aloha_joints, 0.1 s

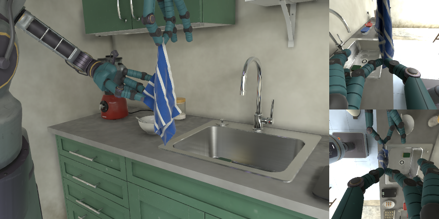R joints -30 29 -10 80 -13 76 24, 686 -29 1362, 3 3 -100, 100 0 3, 0, tips 0 -14 232, 37 125 232, 0 12 236, -37 124 232. L joints 44 46 33 101 30 51 -36, 681 88 1142, 10 -92 -39, -100 -9 -3, 0, tips 0 14 233, 37 -124 232, 0 -13 236, -37 -142 225. Torso joints 197. Camera -82 -665 1332, 75 62 -23, 63 -78 -4
[0.761, 0.803, 0.582, 1.762, 0.527, 0.899, -0.627, 0.00, 0.000, 0.014, 0.233, 0.037, -0.124, 0.232, 0.000, -0.013, 0.236, -0.037, -0.142, 0.225, -0.527, 0.510, -0.183, 1.402, -0.230, 1.334, 0.421, 0.00, 0.000, -0.014, 0.232, 0.037, 0.125, 0.232, 0.000, 0.012, 0.236, -0.037, 0.124, 0.232, 0.197]

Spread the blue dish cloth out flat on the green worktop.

[0.729, 0.710, 0.538, 1.712, 0.457, 0.979, -0.552, 0.00, 0.000, -0.011, 0.220, 0.037, -0.124, 0.232, 0.000, 0.025, 0.216, -0.037, -0.142, 0.224, -0.533, 0.510, -0.170, 1.414, -0.216, 1.296, 0.427, 0.00, 0.000, 0.011, 0.221, 0.037, 0.124, 0.232, 0.000, -0.026, 0.216, -0.037, 0.125, 0.232, 0.197]
